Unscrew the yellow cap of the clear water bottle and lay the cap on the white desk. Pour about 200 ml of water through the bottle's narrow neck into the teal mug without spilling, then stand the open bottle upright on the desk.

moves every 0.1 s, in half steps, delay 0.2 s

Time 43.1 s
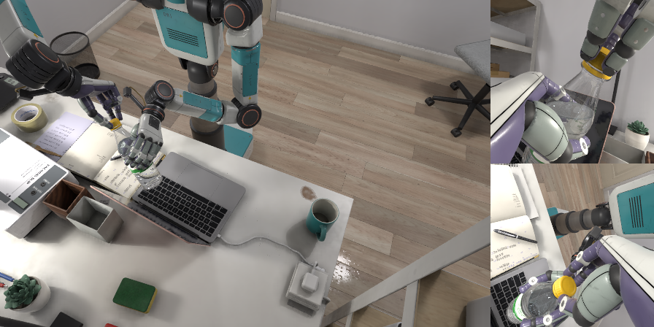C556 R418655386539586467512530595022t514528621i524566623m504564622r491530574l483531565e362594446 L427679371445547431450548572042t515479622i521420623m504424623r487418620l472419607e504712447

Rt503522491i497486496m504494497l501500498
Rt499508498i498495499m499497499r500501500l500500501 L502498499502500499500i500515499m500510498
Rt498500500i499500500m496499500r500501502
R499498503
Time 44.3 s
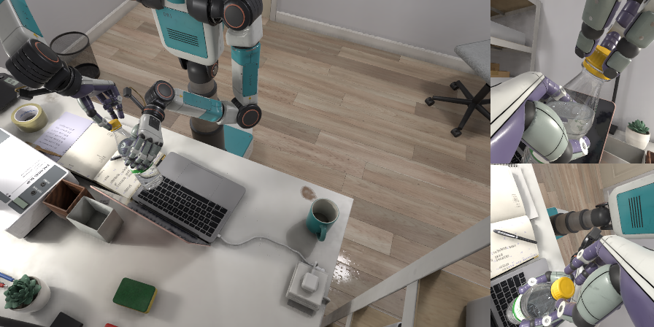C556 R418655386539586468512530595035t514522621i524573623m501570622r491530575l483531565e362594446 L427680371445547431450548572042t515479622i521420623m504424623r487418620l472419607e504711447

R494500500m502501500l500501504
hold
Rm501500500
R501500502t500501500i500496500m501498500 L501496502
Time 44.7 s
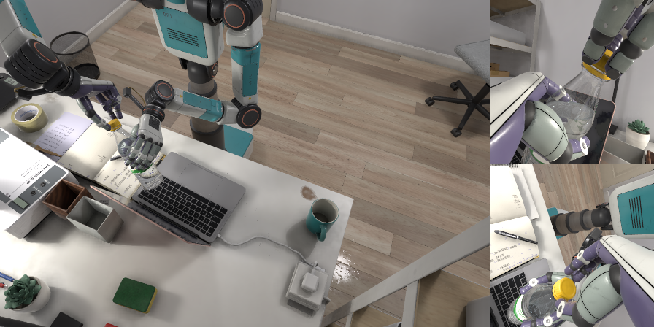C556 R417655386539586468512530595035t515522622i524573623m505572623r491531578l482532569e361595446 L427680371445547431450547573042t515479622i521420623m504424623r487418620l472419607e504711447

Rt500504500i500493500m501495500
Ri500492500
Rt500504500m500495500
Rt500501500m500499500 Lt504458481
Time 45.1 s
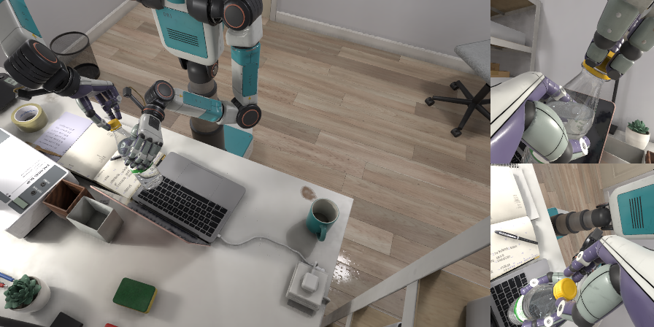C556 R417655386539586468512530595030t515524622i524568623m506569623r491531578l482532570e361595446 L427680371445547431450547573042t515479622i521420623m504424623r488418620l472419607e504711447

Rt501517495i499490498m499492497r500499498l500500499
Rt504533486i497481495m499484493r500499496l501499496
Rt506543477i496476491m499479489
Rm499479490r500499496l502499496
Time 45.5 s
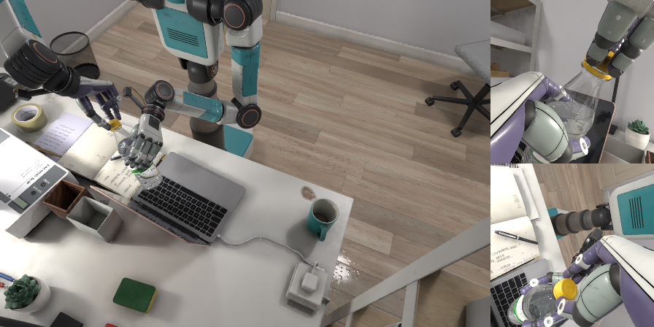C556 R417655386539586468512530595025t515526622i524564623m506567623r492531578l482532570e361595446 L427680371445547431450547572042t515479622i521420623m504424623r488418620l472419607e504711447

Rt506542478i497475492m499478490r500499496l502500496
Rt506539480i500477492m499480491r500499496
Rt506536483i501478494m500481492r500499496l501499496
Rt504532486i501482495m500485494r500499496l500499496
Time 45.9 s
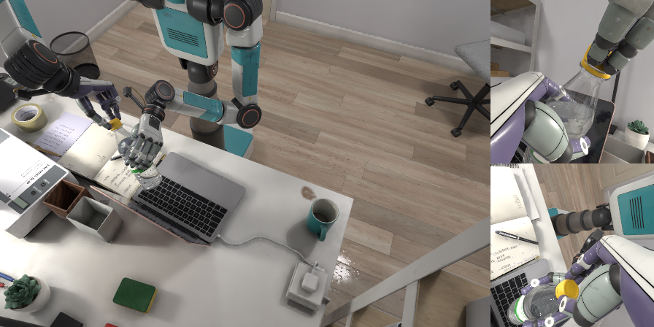C556 R416655386538586468512530595023t514527622i519564623m505566622r492530573l484531564e361595446 L427679371445547431450547573042t515479622i521420623m504424623r488419620l472419607e504711447

Rt502522492i497491497m500490496l501500498
Rt501508498i498498500m500496499r500500501l500501501
Rt501500500i499501500m500500499
Rt501500500i500501500m500501500r500501502l500500502
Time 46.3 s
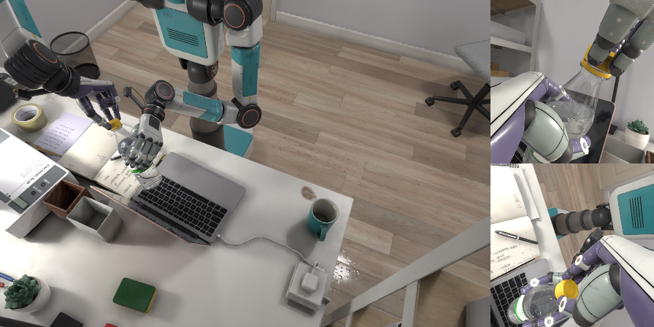C556 R417655386539586467512530595023t514526622i524561623m506566622r492529569l484531560e361595446 L427680371445547431450547573042t516479622i521420623m504424623r488419620l472420607e504712447

Rt500500499i500501500l500500502 Li500516498
Ri500501500m500501500
Rt500498499i499503500m500503500
Rt500496500i500511500m500508500r500500502l500500503
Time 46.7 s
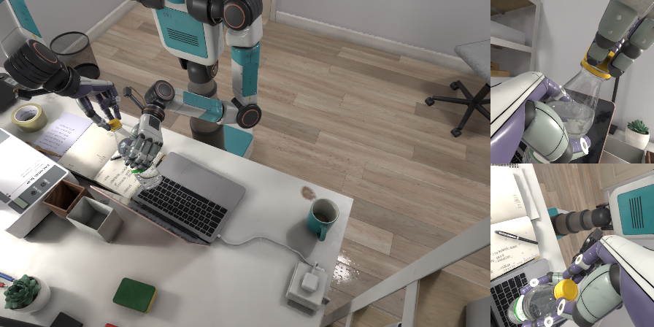C556 R417655386539586468512530595027t515524622i524564623m506568622r492530572l484531562e361595446 L427680371445547431450547573042t516479622i521421623m504424623r488419620l472420607e504712447

Rr500501503l499501505
Rt500499500i500506499m500504500l499501506
Rt500501500r499501503l499501505
R503498501i500499500m500498500
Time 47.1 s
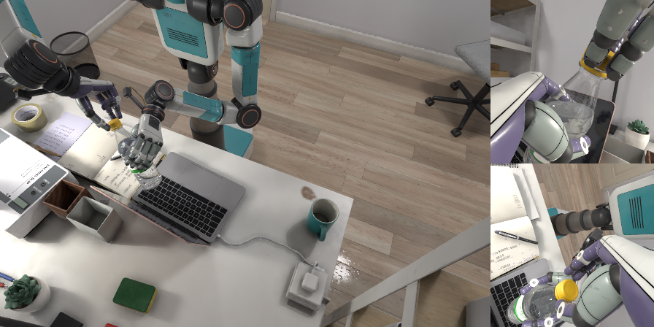C556 R417655386539586468512530595037t515521621i524572623m506574623r492530574l483531565e361595446 L427680371445547431450547573041t516479622i521422623m504424623r487419620l472420607e504711447

Rr500501502l500501502
R503498501l500501502
Ri500499500
R501498502t500504501i500496500m500496501l500500501
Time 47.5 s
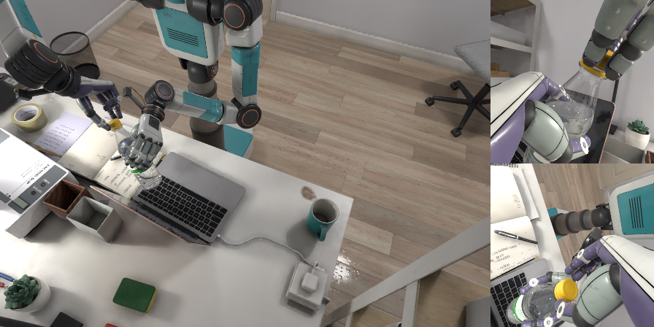C556 R417655386539586468512530595037t515522621i524573623m506573623r491531578l482532569e361595446 L427680371445547431450547573041t516479622i521422623m504424623r487419620l472420607e504711447

Rt500508501i500494500
Rt500504500m500495500
Rt501500500i500494500m500494500
Rt501509497i500496499m500495498r500499499
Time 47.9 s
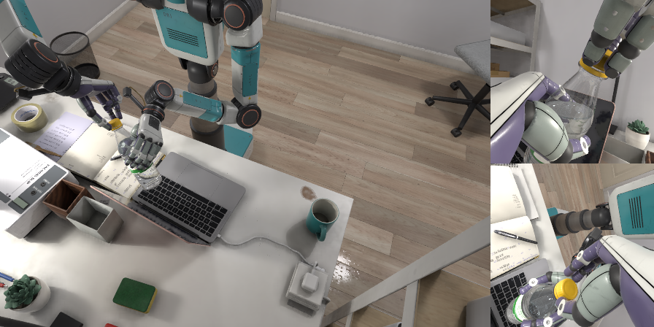C556 R417655386539586468512530595029t515525622i524569623m506570623r492532578l482532570e361595446 L427680371445547431450547573041t516479622i521422623m504424623r487419620l472420607e504711447

Rt503527490i498488497m499487495r500499496l501499497
Rt505541479i497481493m499481491
Rt506542477i497479493m499478490r500499496l502499496
Rt505538481i498481494r500499496l502500496 Lt502458481i500515499m501511497l503503500
